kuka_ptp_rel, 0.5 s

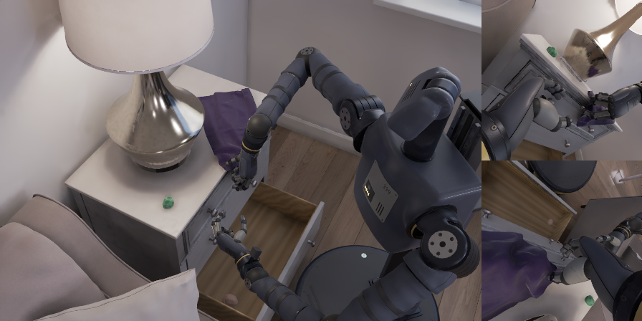R joints 4 82 -20 132 -117 66 102, 410 -367 739, 61 -42 -67, -24 71 -66, 59, tips 25 19 128, 21 93 125, 4 94 125, -10 40 66, -21 39 60. L joints 51 9 -97 69 37 26 103, 450 -217 704, -42 -91 -4, -91 42 -7, 44, tips 15 -17 124, 24 -77 125, 6 -76 125, -10 -41 66, -22 -39 60. Torso joints 532. Camera 692 661 2007, -19 -63 -75, -96 28 1

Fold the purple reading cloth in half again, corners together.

R: PTP_REL {A1 1.16, A2 -6.59, A3 -4.04, A4 4.00, A5 -18.40, A6 9.04, A7 6.08}
R: GRIP(44.1)
L: GRIP(44.6)
